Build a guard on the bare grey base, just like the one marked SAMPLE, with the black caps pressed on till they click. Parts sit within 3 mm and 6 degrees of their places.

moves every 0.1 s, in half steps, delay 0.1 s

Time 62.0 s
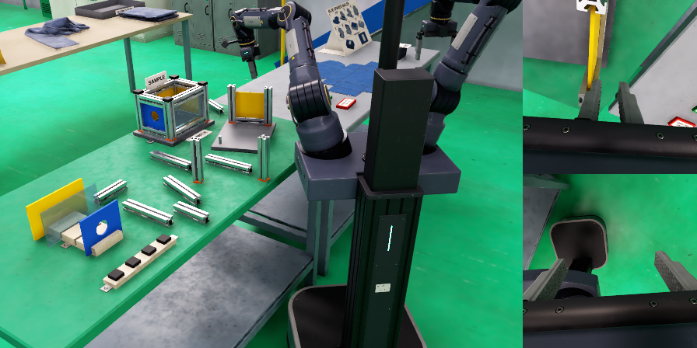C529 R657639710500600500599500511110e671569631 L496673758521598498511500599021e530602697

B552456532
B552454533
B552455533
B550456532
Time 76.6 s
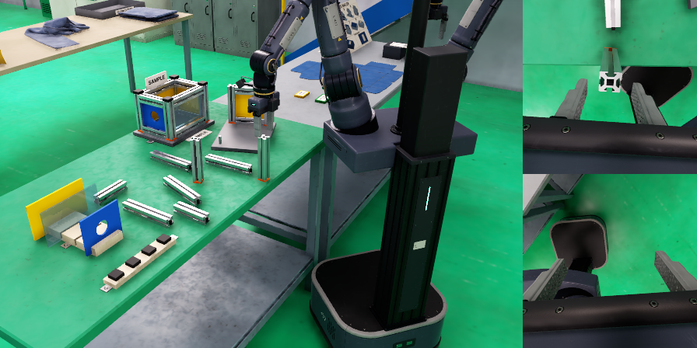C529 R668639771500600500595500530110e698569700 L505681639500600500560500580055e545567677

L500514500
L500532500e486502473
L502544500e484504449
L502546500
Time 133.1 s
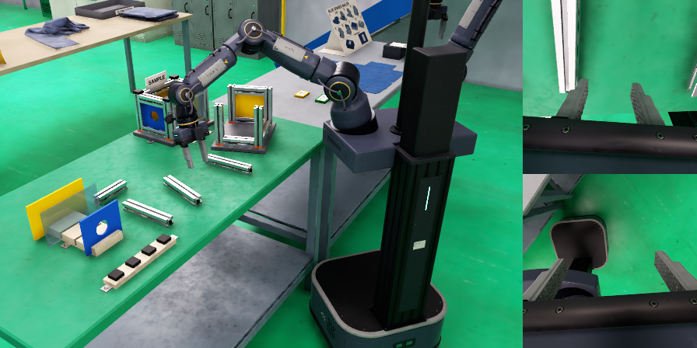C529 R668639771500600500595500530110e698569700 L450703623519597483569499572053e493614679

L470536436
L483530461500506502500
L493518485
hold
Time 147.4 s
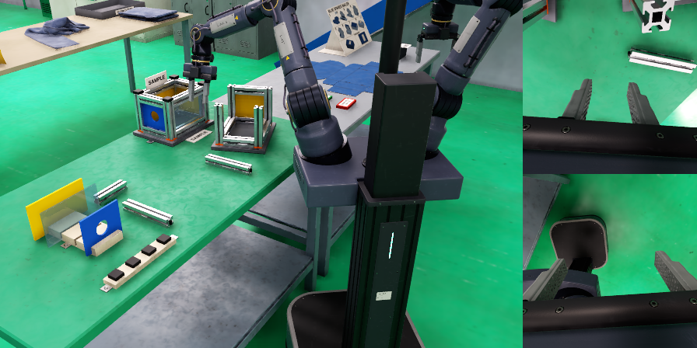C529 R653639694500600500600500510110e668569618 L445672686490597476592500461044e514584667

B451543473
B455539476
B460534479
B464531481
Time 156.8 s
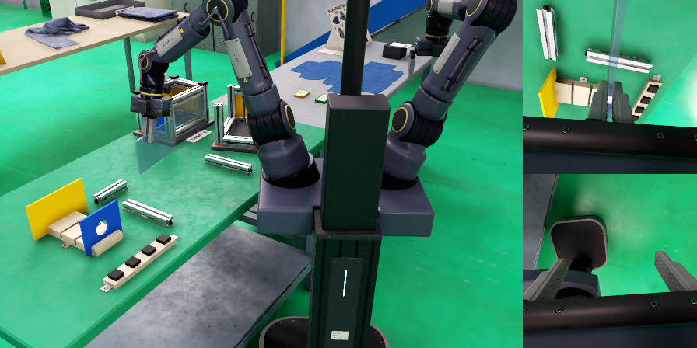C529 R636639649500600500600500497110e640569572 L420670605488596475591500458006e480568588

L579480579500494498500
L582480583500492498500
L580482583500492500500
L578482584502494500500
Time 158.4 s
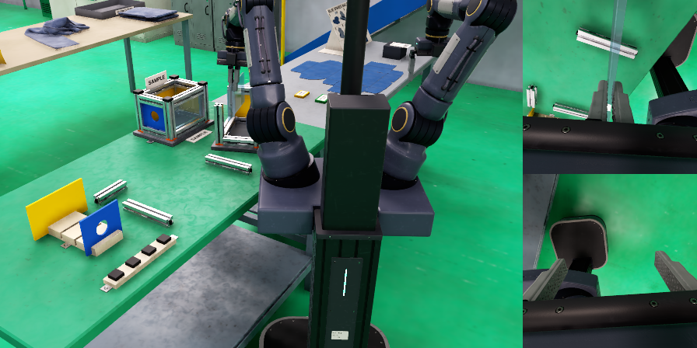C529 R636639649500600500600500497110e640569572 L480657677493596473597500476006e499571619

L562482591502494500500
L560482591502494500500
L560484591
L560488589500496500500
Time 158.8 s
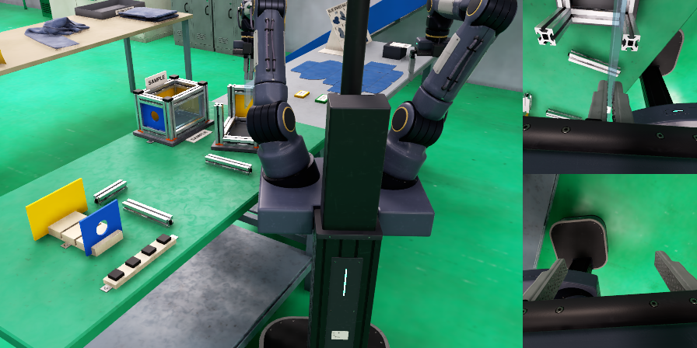C529 R636639649500600500600500497110e640569571 L495653699495596473598500481006e509582639

L553494578
L537508555
L521518528
L505516508
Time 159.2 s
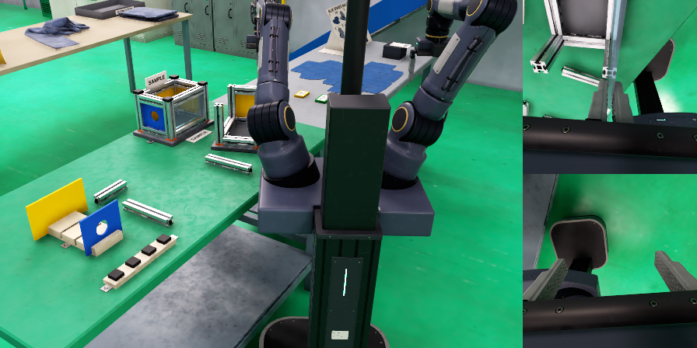C529 R636639649500600500600500497110e640569571 L503654711495596472598500482006e513592649

hold
L498498498502500500500
hold
L500498498
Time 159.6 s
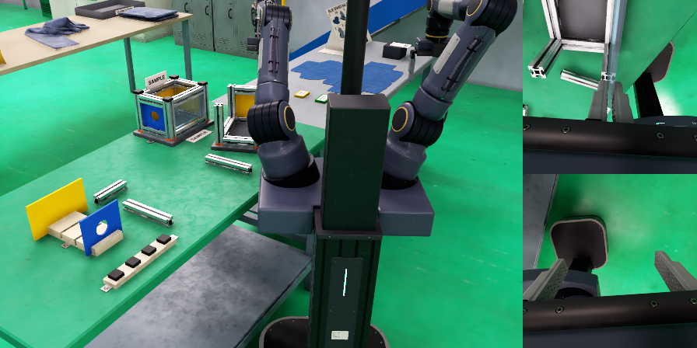C529 R636639649500600500600500497110e640569571 L503655711495596473598500482006e513592649

L498502500
L498508502
L498514500
L500516498
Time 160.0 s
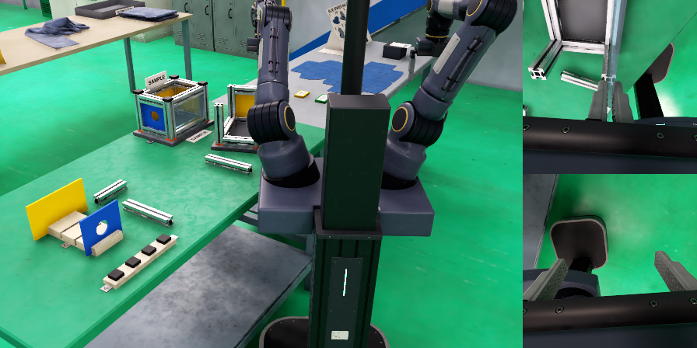C529 R636639649500600500600500497110e640569571 L503657712495596473598500482006e513593650

L500518498
L500520498
L498532498
L498548498
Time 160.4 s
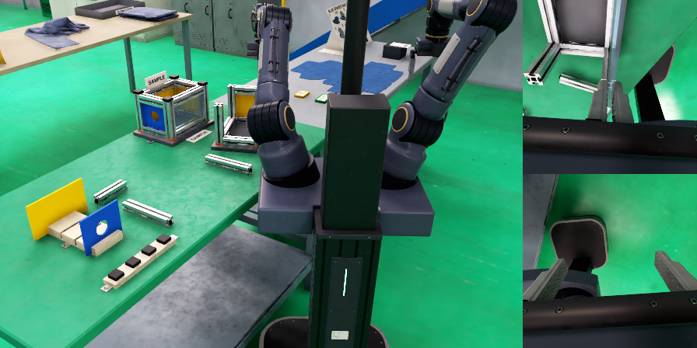C529 R636639649500600500600500497110e640569571 L503662712495596473598500482006e513594650

L500566498
L500578496e511522515
L500580496
L500578498
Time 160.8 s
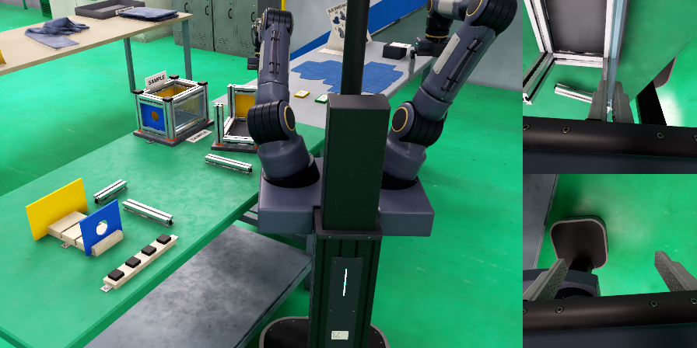C529 R636639649500600500600500497110e640569571 L503678712495596473598500482006e515598653

L498564500
L498550498
L500534498
L500522498
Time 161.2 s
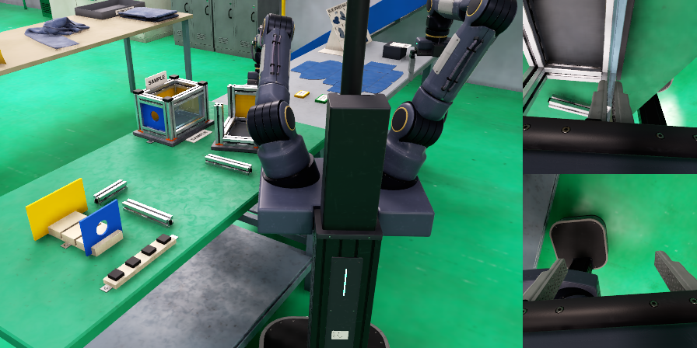C529 R636639649500600500600500497110e640569571 L503688712495596473598500482006e515601656

L500516498
L500516498
hold
hold
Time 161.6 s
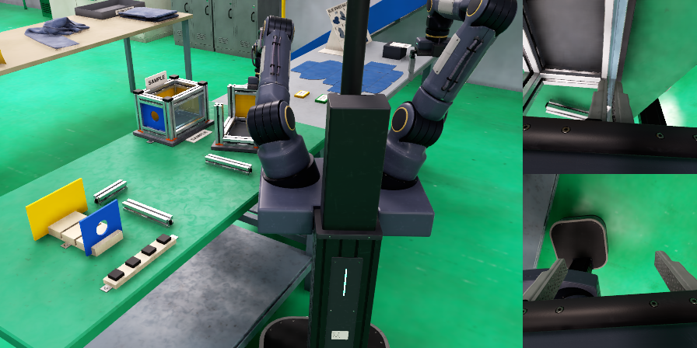C529 R636639649500600500600500497110e640569571 L503692712495596473598500482006e515603657

hold
L498502498500500500514
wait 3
L500500498
hold
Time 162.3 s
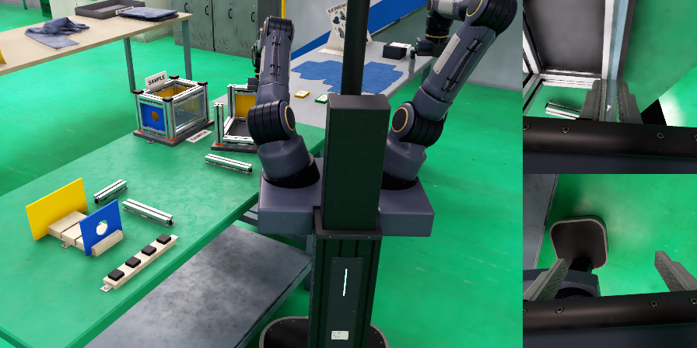C529 R636639649500600500600500497110e640569571 L503693712495596473598500482020e515604657

hold
hold
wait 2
L498498496
L496500496
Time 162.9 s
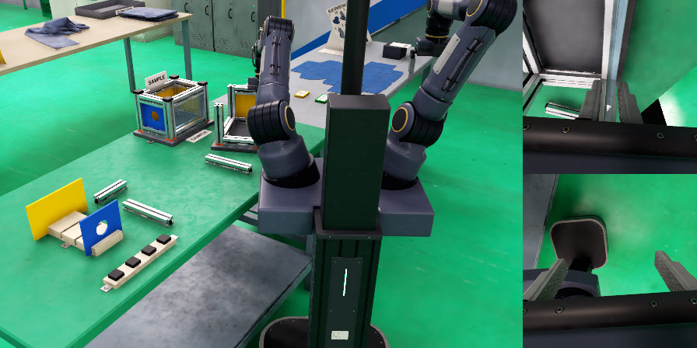C529 R636639649500600500600500497110e640569571 L503693712495596473598500482020e515604657

hold
hold
L500498498
hold
L500486498
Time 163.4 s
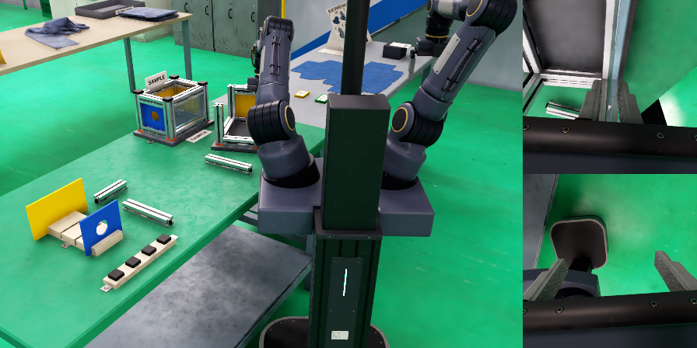C529 R636639649500600500600500497110e640569571 L502693712495596473598500482020e515603657

L500466498
L500446498500500500510
L498432498
L486432481
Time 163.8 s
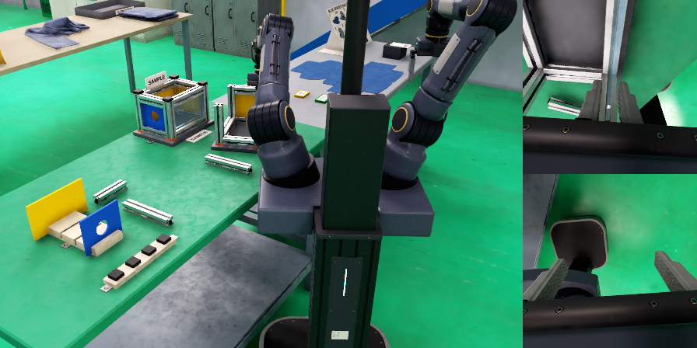C529 R636639649500600500600500497110e640569571 L503687712495596473598500482020e515601655

L468442451
L451460422500502500500
L442482407500504500500e479432440
L437498403500506500500e477442440
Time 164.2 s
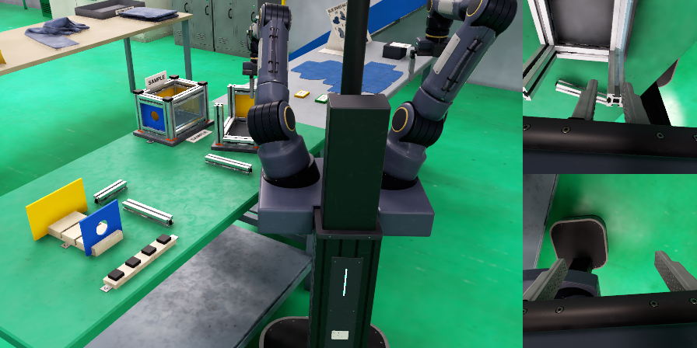C529 R636639649500600500600500497110e640569571 L497675703495596473598500482030e511590647

L433504401500506500500e471448440
L435506403502508500500
L433504401502508500500
L435504401500508500500
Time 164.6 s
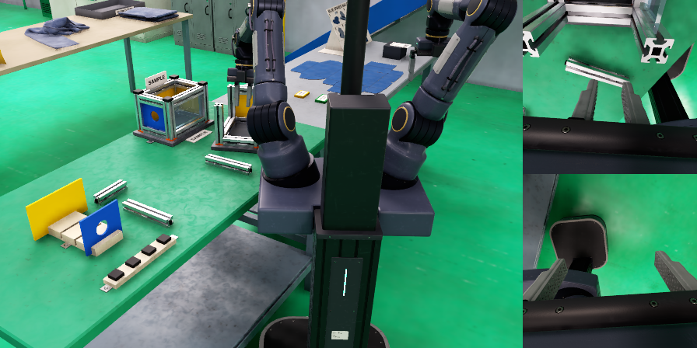C529 R636639649500600500600500497110e640569572 L482676681494597475597500476030e503576631

L435504401500506500500
L438506405500506500500
L435506401500506500500
L437504403500506500500
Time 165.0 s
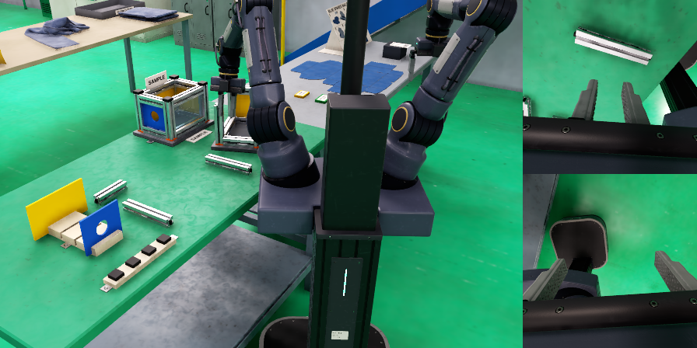C529 R636639649500600500600500497110e640569572 L469678662493597475596500472030e494571618

L435504401502508500500
L437504403502508500500
L435506401500506500500
L438506405500506500500
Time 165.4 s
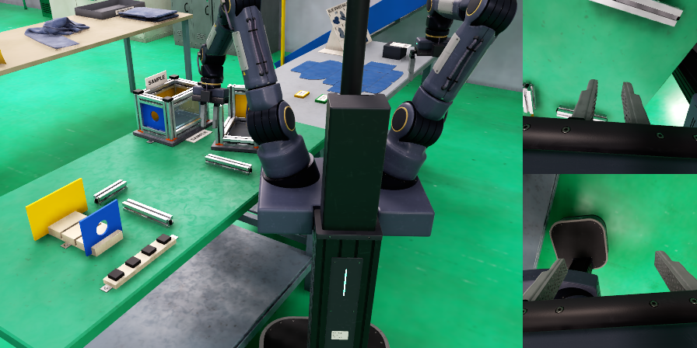C529 R636639649500600500600500497110e640569572 L458679644492597477594500467030e488568606

L436506405500508500500
L437504403500508500500
L437504403500506502500
L437504403502506502500
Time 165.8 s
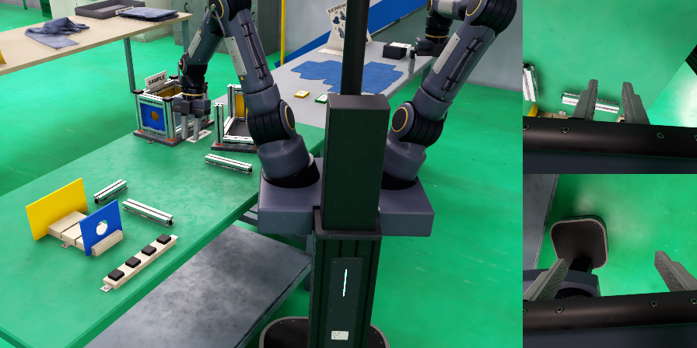C529 R636639649500600500600500497110e640569572 L444680624492597478593499462030e482568592

L435506401502506500500
L438506405500508500500
L438506405500508500500
L440506409500506500500
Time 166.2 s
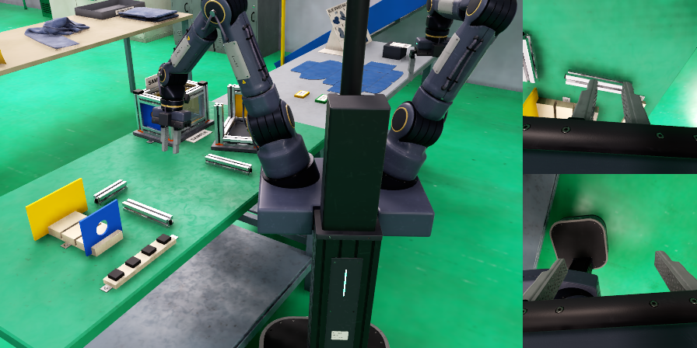C529 R635639649500600500600500497110e640569572 L431681604491597479591500458030e480568584

L444504414500506500500e500504566
L447504422500506502500e488512575
L445504420500506502500e473518563
L445506416500506500500e456526546
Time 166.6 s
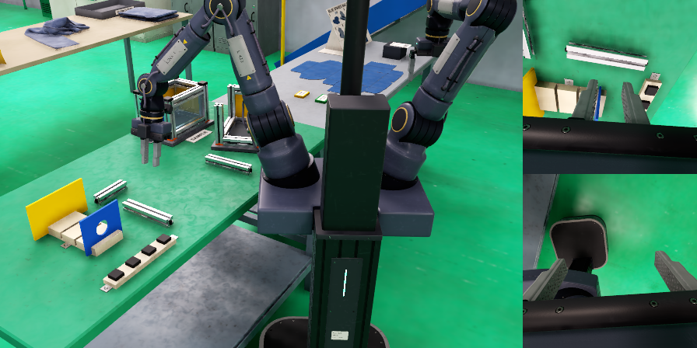C529 R636639649500600500600500497110e640569572 L418683585490598481589500454030e478570597

L442506413502508500500e444532531
L440506405502508500500
L439504403500508500500
L439504401500506500500
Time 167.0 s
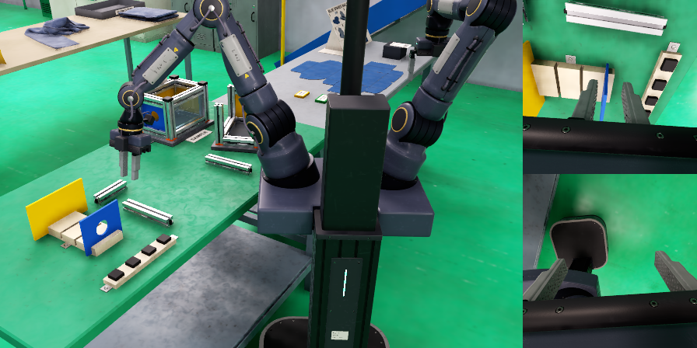C529 R635639649500600500600500497110e640569572 L406684567490598482586500450030e465577602

L440508405500506500500
L442514409
L458522431
L474528454
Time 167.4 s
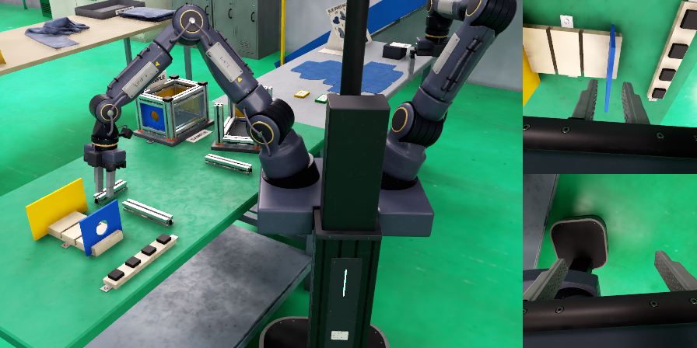C529 R635639649500600500600500497110e640569572 L394687548490598482585499447030e451588598

L490520481
L497508492
hold
hold
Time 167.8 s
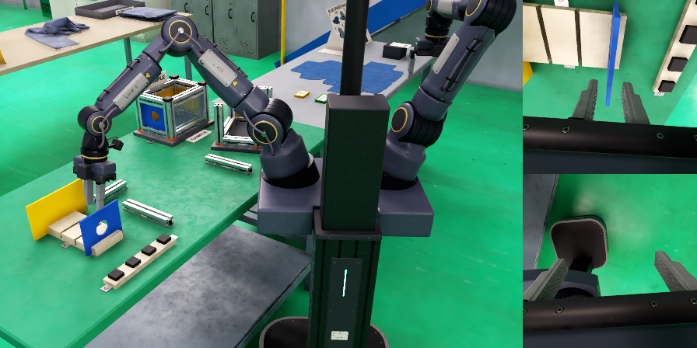C529 R635639649500600500600500497110e640569572 L391690544489598482585500447030e448590597

hold
hold
hold
L504498500
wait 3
L500514500
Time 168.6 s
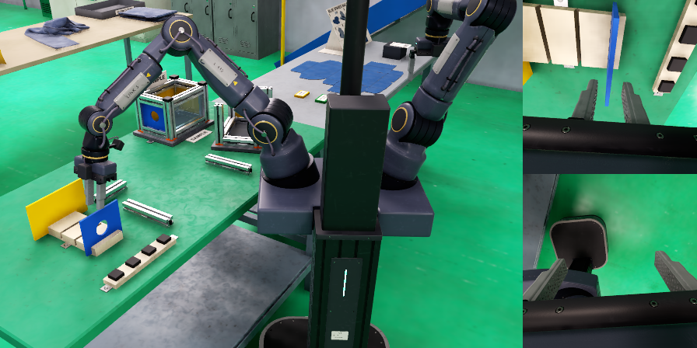C529 R635639649500600500600500497110e640569572 L392690544489598482585500447030e448590597

L500530498502502500500
L500542498
L500544498
L502538500
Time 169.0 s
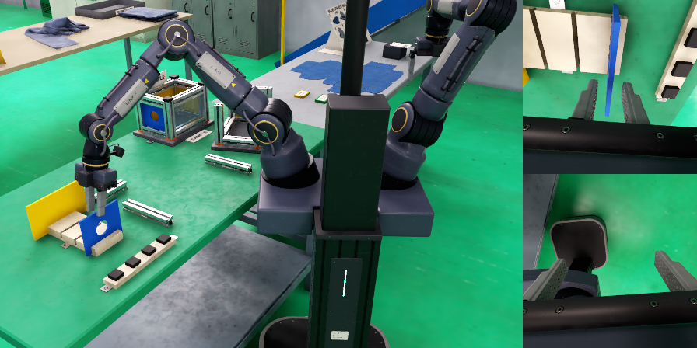C529 R635639649500600500600500497110e640569572 L391698544489598483584500446030e444594596

L502528500e491510491
L502514500
hold
hold
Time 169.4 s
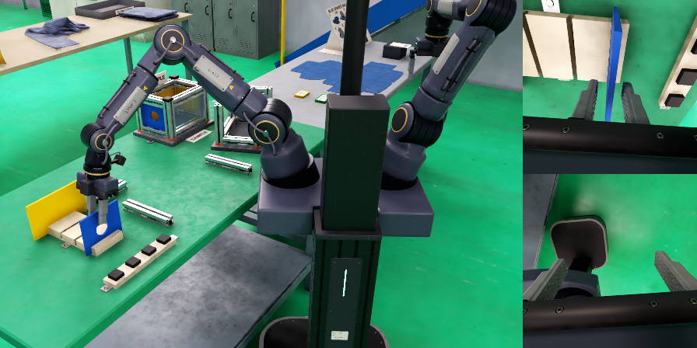C529 R635639649500600500600500497110e640569572 L391702544489598483584500446030e443595594

L502498500500500500470
hold
hold
hold
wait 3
